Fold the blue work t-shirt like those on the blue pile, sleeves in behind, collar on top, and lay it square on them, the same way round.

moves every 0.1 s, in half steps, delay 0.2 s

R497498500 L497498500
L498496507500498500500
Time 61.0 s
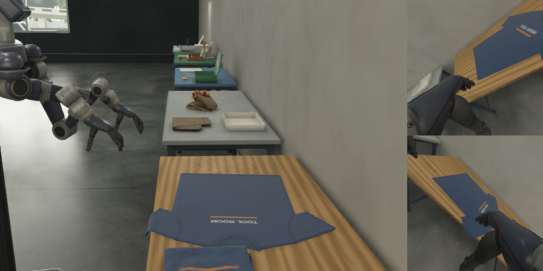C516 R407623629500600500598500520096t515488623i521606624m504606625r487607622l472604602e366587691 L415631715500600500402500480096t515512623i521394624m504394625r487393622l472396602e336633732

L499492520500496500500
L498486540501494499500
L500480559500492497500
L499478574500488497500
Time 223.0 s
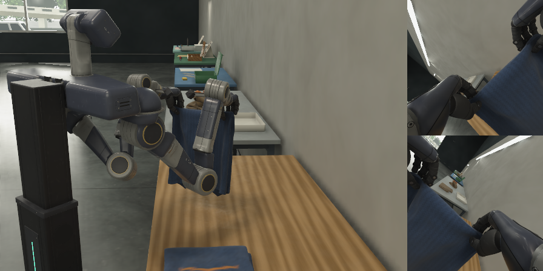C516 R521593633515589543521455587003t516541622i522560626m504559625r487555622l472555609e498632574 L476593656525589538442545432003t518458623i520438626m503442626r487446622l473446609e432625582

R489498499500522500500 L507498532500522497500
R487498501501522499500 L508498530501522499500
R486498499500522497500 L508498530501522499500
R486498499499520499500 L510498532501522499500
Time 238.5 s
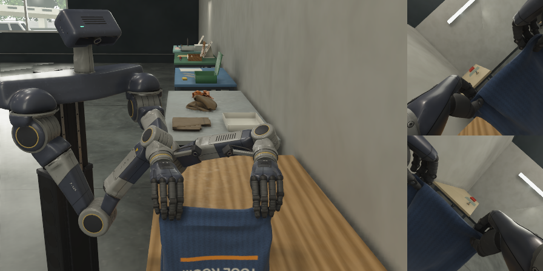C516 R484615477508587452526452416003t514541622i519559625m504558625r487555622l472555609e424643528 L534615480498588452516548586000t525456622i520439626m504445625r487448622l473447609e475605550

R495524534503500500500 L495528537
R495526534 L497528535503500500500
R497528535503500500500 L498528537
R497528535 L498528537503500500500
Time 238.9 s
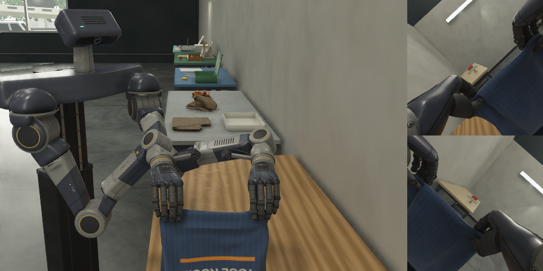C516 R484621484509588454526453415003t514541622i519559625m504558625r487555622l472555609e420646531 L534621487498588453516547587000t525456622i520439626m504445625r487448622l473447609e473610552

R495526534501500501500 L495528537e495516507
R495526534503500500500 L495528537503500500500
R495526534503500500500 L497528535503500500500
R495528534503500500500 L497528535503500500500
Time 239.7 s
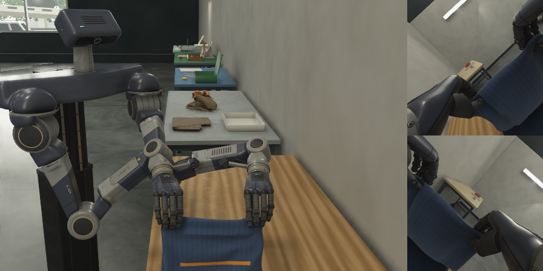C516 R483634499508590456526456414003t514541622i519559625m504558625r487555622l472555609e412649534 L533634501498590456516544588000t525456622i520439626m504445625r487448622l473447609e470620556

R495526531 L497526532503500500500
R496522528503500500500 L495524531
R496520525 L496522528503500500500
R496516520 L496516522
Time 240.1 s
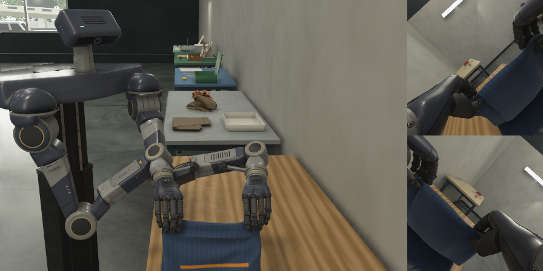C516 R482640505508590458526457413003t514541622i519559625m504558625r487555622l472555609e409650536 L533639508498590457515542589000t525456622i520439626m504445625r487448622l473447609e470626560

R496510514501500501500 L498510515e504512513
R497504508 L497506508e505510512
hold
hold
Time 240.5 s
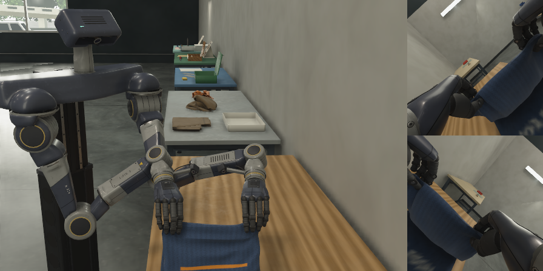C516 R482643509507591459526458413003t514541622i519559625m504558625r487555622l472555609e408651536 L533643512498591458515542590000t525456622i520439626m504445624r487448622l473447609e469629563

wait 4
R497498500 L499498499 B499501500
R496500496 L499498496 B499502500
R496498493 L499498493 B498503500
R499498490 L499498490 B496504500
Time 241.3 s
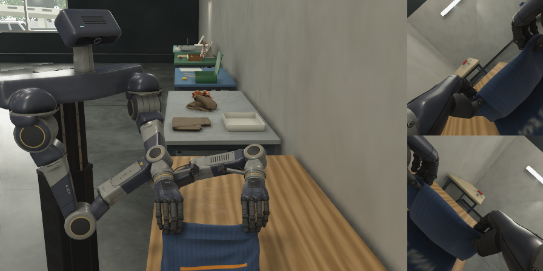C516 R482643509507591459526459413003t514541622i519559625m504558625r487555622l472555609e408651536 L532643512498591458515541590000t525456622i520439626m504445624r487448622l473447609e469629564

R499498487 L499498487 B495506500
R497498484 L498496486500500500500 B494507499
R498500480 L500498482 B493508499
R498500477 L501498477 B492508500
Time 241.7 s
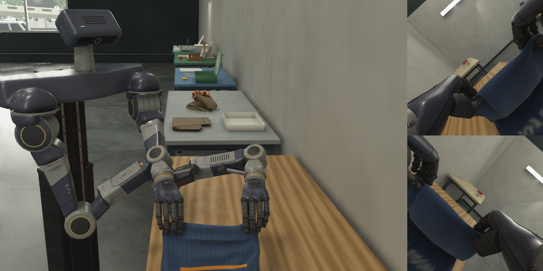C516 R482643509507591459526459413003t514541622i519559625m504558625r487555622l472555609e408651538 L532643512498591459515541590000t525456622i520439626m504445624r487448622l473447609e469629565

R497498476 L500498476 B491509500
R500498473 L501498475 B491510500
R499498472 L500498473 B491512500
R500498470 L502498472 B490512500
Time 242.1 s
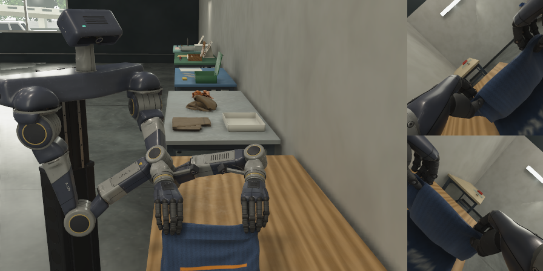C516 R482643509507591459526459413003t514541622i519559625m504558625r487555622l472555609e407651542 L532643512497591459516541590000t525456622i520439626m504445624r487448622l473447609e469627569

R499498469 L502498472 B489512500
R497498470 L500498470 B489512500
R496498469 L499498469 B489512500
R499498469 L500498470 B489512500
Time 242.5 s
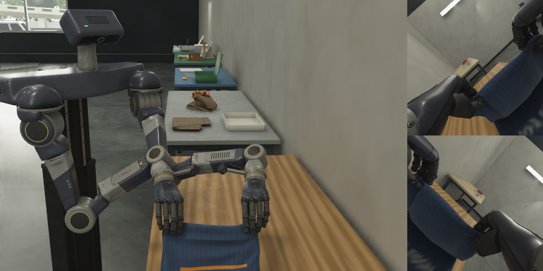C516 R482643509507591459526459413003t514541622i519559625m504558625r487555622l472555609e406651548 L532643512497591459516541590000t525456622i520439626m504445624r487448622l473447609e470625574

R500498467 L500498470 B490512500
R499498469 L502498472 B490512500
R499500472 L502498472 B490511500
R499498472 L501498475 B491511500
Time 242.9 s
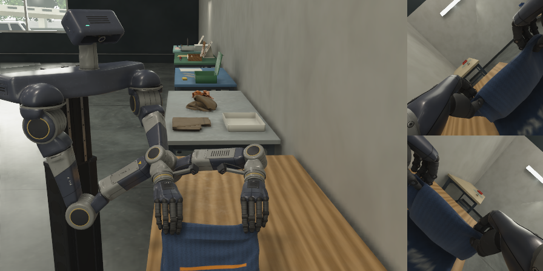C516 R482643509507591459526459413003t514541622i519559625m504558625r487555622l472555609e406651553 L532643512497591459516541590000t525456622i520439626m504445624r487448622l473447609e471623580

R499498474 L498496477 B492510500
R498498477 L500498479 B492509500
R498498480 L500500479 B493508500
R497498481 L498498483 B494507500
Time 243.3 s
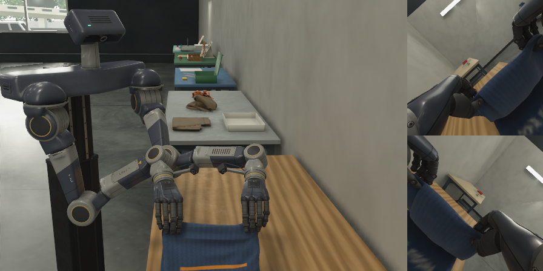C516 R482643509507591459526459413003t514541622i519559625m504558625r487555622l472555609e406651559 L532643512497591459516541590000t525456622i520439626m504445624r487448622l473447609e472620585

R497498484 L499496487 B495506500
R498498489 L499498490 B496504500
R499498493 L499498493 B497503500
R497498494 B498502500
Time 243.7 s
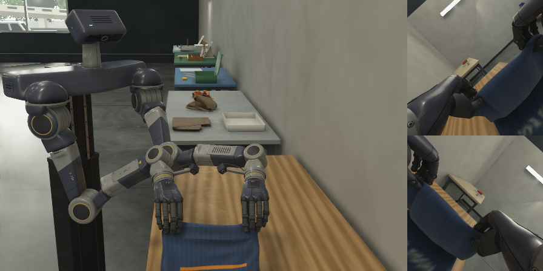C516 R482643510507591459526459413003t514541622i519559625m504558625r487555622l472555609e406651562 L532643512497591459516541590000t525456622i520439626m504445624r487448622l473447609e473619589

hold
R497498500
hold
hold
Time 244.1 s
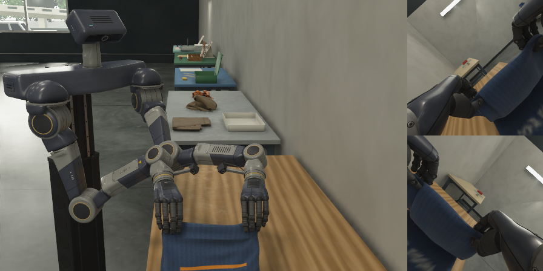C516 R482643510507591459526459413003t514541622i519559625m504558625r487555622l472555609e406651563 L532643513498591459516541590000t525456622i520439626m504445624r487448622l473447609e473618590

L499498501
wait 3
R497502505 L498502507
R498508510 L498508513
R498514518 L498514518
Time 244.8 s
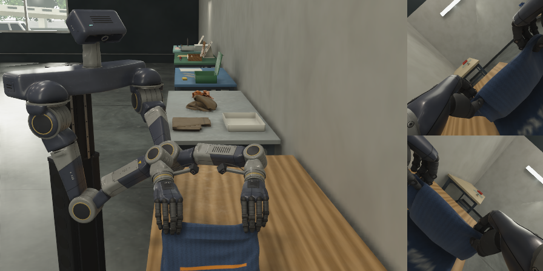C516 R482643509507591459526459413003t514541622i519559625m504558625r487555622l472555609e406651563 L532643512498591459516541590000t525456622i520439626m504445624r487448622l473447609e473618590

R497518524 L499518523
R497522527 L497522527
R497526527 L497526530
R497526530 L497526530
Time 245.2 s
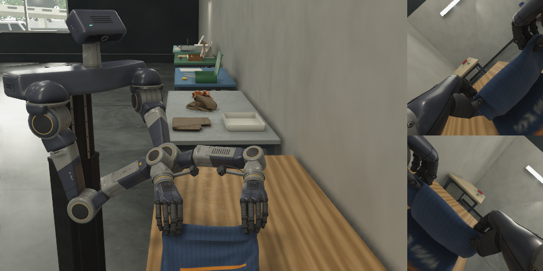C516 R482646513507591459526458413003t514541622i519559625m504558625r487555622l472555609e404652564 L532646516498591458516541590000t525456622i520439626m504445624r487448622l473447609e472621591

R495526531 L497526530
R495528531 L498526531
R497528530 L498528531
R498526531 L498528531
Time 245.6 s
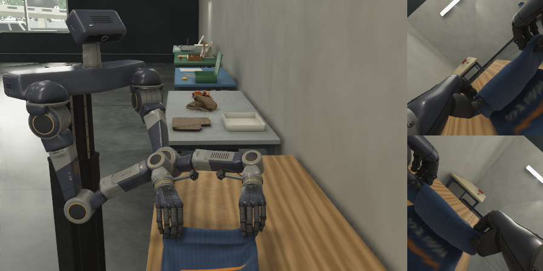C516 R482652519507591459526458413003t514541622i519559625m504558625r487555622l472555609e400653565 L532652521498591458516541590000t525456622i520439626m504445624r487448622l473447609e470625593

R498526531 L498528531
R495528531 L498528534
R495526531 L497526532
R495526531 L497526532
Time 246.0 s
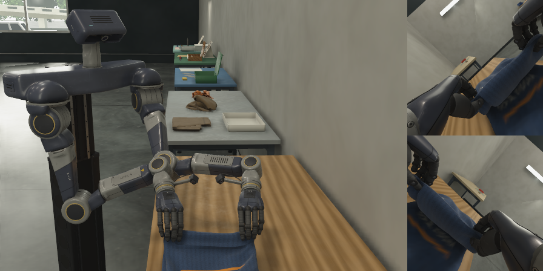C516 R482658525507591459526458413003t514541622i519559625m504558625r487555622l472555609e398653566 L532658528498591458516541590000t525456622i520439626m504445624r487448622l473447609e469629597

R495526531 L498526534e500522524
R495526531 L498526534e501522526
R497526532 L497526532e500518521
R495524531 L498524531e500520524
